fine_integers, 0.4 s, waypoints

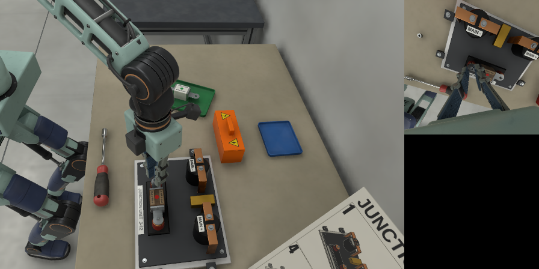R 506 -256 85, 0 0 -100, 70 -72 0, 16. Camera 555 -620 674, 7 63 -77, 100 0 9
50644,-25617,8476,29111,11803,70,1645

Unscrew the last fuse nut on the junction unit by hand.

50676,-25670,8465,31414,-1409,-28,1646
